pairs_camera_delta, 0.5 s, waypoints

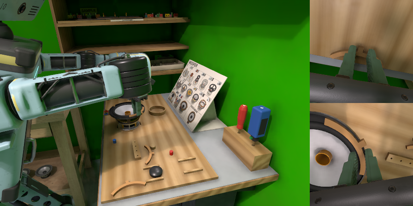R -83 42 844, 4 91 41, 67 28 -68, 15. L -96 -67 1239, 4 91 42, -97 13 -19, 20. Base. Camera 505, -3 -91 -42

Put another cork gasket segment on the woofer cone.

R: position x=+9 y=-7 z=-35 rotation rx=+0.1 ry=-5.5 rz=-2.1 grip=+4 | L: position x=+0 y=+0 z=+0 | base forward=+0 left=+0 turn_left=+0.0
